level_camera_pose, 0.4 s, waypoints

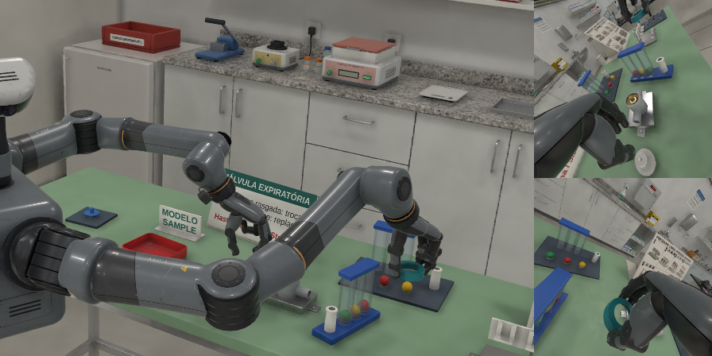R 325 669 1337, 1 100 0, 83 0 56, 49, tips 17 12 123, 26 79 125, 6 78 125, -14 42 57. L 4 755 1552, 0 100 -1, -100 0 -9, 29, tips 17 -24 123, 26 -70 125, 6 -69 124, -13 -40 64. Base. Camera 859, 2 35 94, 100 -7 0
R581667584501600500583500556049t500500500i500500500m500500500r500500500 L501689638500600499400500491029t500500500i500500500m500500500r500500500 B500500500

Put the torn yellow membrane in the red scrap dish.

R582668584501600500583500556035t502530494i499484497m500485496r500499501 L520684629500600499400500490029i500501500r500500502
